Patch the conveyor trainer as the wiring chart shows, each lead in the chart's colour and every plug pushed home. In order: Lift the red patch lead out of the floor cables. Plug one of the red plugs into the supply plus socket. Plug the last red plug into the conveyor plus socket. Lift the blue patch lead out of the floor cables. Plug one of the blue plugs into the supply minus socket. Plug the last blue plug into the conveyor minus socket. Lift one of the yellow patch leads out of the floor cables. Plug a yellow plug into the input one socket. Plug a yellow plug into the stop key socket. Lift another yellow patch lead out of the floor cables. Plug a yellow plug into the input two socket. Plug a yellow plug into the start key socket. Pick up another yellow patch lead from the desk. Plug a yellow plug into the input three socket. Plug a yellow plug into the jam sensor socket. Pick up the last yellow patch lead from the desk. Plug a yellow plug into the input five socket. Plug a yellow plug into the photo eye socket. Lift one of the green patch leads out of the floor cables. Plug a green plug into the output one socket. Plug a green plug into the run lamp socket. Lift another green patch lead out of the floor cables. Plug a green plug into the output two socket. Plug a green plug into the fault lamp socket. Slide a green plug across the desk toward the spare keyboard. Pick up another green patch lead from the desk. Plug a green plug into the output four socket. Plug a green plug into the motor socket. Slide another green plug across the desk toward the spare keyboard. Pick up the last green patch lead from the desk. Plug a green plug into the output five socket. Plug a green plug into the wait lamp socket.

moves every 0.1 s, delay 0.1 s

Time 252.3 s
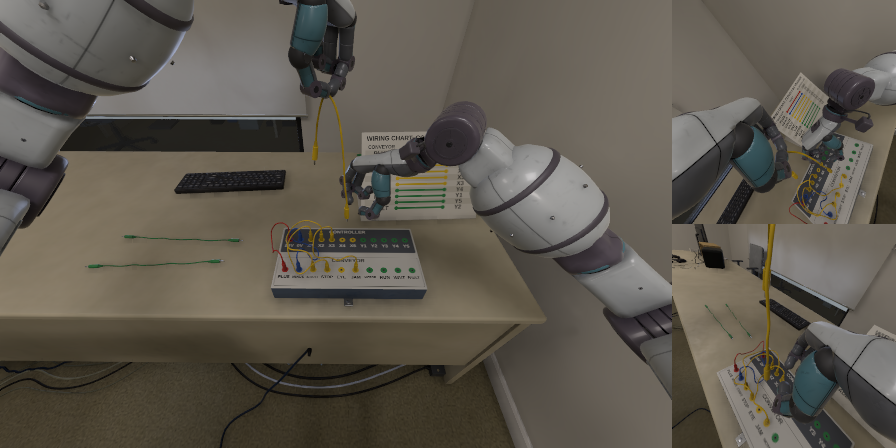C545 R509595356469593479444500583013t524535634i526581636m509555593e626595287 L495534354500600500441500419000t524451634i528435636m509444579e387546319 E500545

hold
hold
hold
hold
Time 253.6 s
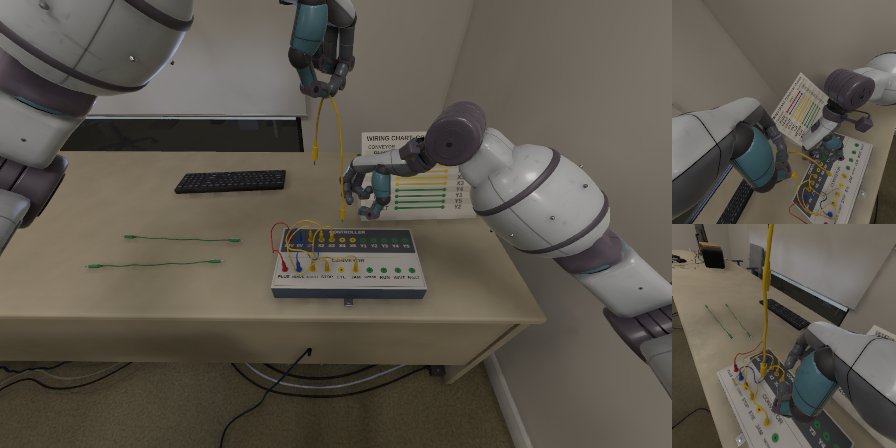C545 R508595356469593479444500583013t524535634i526581636m509555593e626595287 L495534354500600500441500419000t524451634i528435636m509444579e387546319 E500545

R491498494
R488498491
R486498490
R487498490499500500500
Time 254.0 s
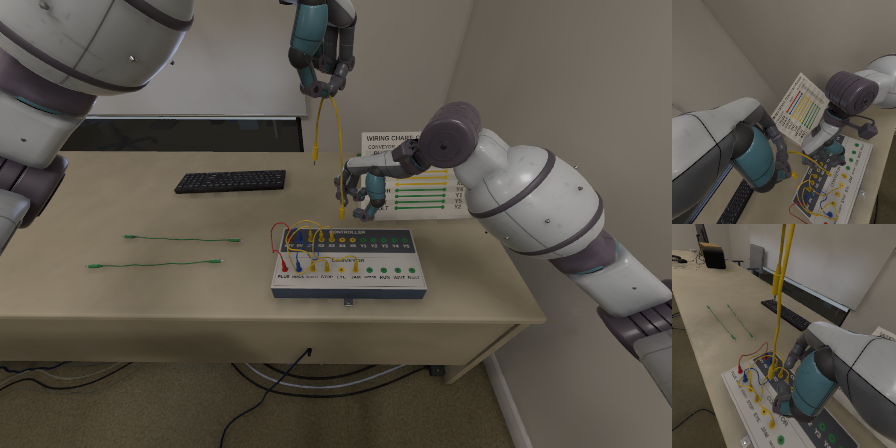C545 R505595353469593479444500583013t524535634i526581636m509555593e625596288 L495534354500600500441500419000t524451634i528435636m509444579e387546319 E500545

R490498493
R494499496
R497499498
hold
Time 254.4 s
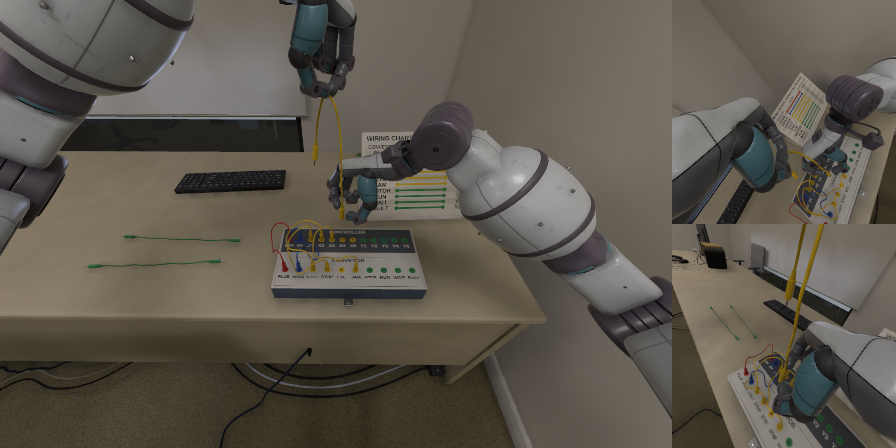C545 R501594351469593478444501583013t524535634i526581636m509555593e622596290 L495534354500600500441500419000t524451634i528435636m509444579e387546319 E500545

hold
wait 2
R497500500t500503500i500496500
R495500499t500505500i501495500
R495500499i501495500
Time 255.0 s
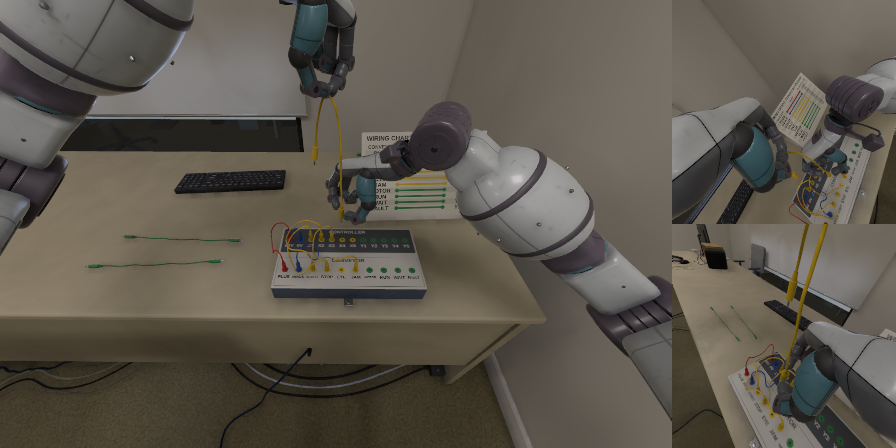C545 R500594351469593478444501583009t524537634i526578636m509555593e621597291 L495534354500600500441500419000t524451634i528435636m509444579e387546319 E500545

Ri501495500
Ri500495500
Rt500502500i500495500
Rt500504500i501495500
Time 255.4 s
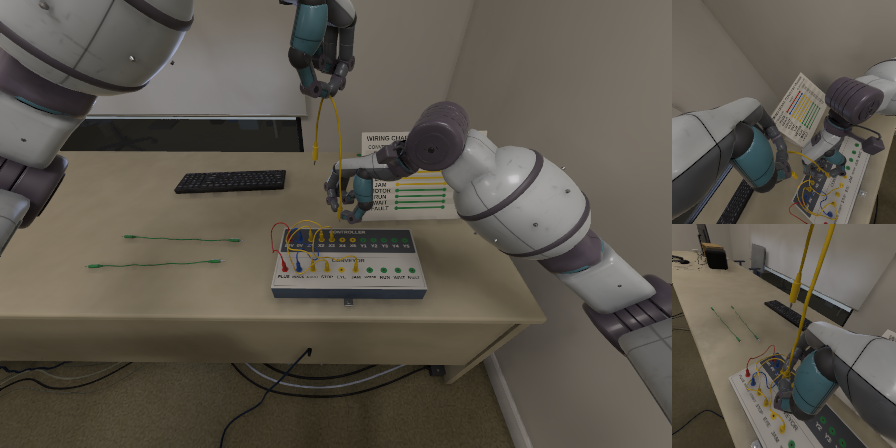C545 R499594351469593478444501583003t524540634i527573636m509555593e621597291 L495534354500600500441500419000t524451634i528435636m509444579e387546319 E500545

Rt500504500i501495500
Rt500500499i500499499
Rt501504497i501496497m500500499
Rt501509495i501492495m500499496
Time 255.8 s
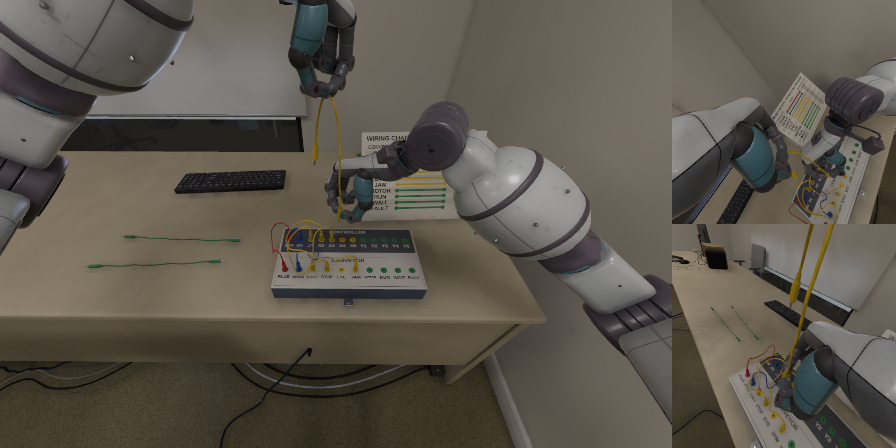C545 R499594351469593478444501583000t524541634i527570636m509555593e621597291 L495534354500600500441500419000t524451634i528435636m509444579e387546319 E500545

Rt502512494i502489494
Rm500500496
Rt501512495i502489494m500500496
Rm500500496
